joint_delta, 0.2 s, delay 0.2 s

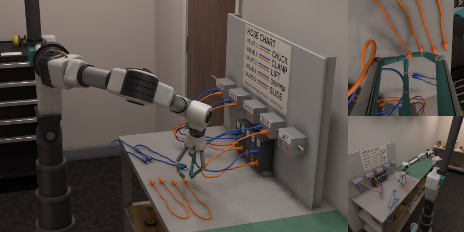R joints 98 59 -124 111 96 -51 -77, 508 -254 46, -1 28 -96, -53 81 24, 14, tips 0 -7 200, 23 14 200, -6 3 200. Torso joints 456. Base. Camera -142 -2156 1025, 27 90 -34, 96 -29 1

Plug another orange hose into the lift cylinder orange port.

R493499496499488507515499t500501500i500500500m500499500 B500500500
